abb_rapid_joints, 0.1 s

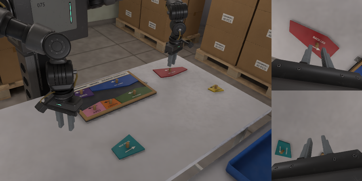R joints 112 23 -125 85 -65 22 -147, 596 -242 99, 0 0 -100, -88 -47 0, 28. L joints 116 59 -131 101 -70 9 -44, 481 478 58, 0 0 -100, 12 -99 0, 28. Torso joints 705. Base. Camera 1181 -538 691, -56 60 -57, 69 72 8
T_ROB_R: MoveAbsJ [111.8,22.5,-125.2,85.0,-64.9,22.1,-146.8], vmax, fine, tool0;
T_ROB_R: g_MoveTo 28.3;
T_ROB_L: MoveAbsJ [115.8,58.6,-130.7,100.7,-69.6,9.3,-44.2], vmax, fine, tool0;
T_ROB_L: g_MoveTo 27.7;
Set_torso [705.5];
Set_base [0.0,0.0,0.0];

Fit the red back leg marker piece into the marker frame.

T_ROB_R: MoveAbsJ [111.7,22.5,-125.2,85.0,-64.9,22.1,-146.8], vmax, fine, tool0;
T_ROB_L: MoveAbsJ [114.6,58.6,-130.7,100.5,-68.7,8.6,-43.7], vmax, fine, tool0;
Set_base [0.1,0.0,0.0];
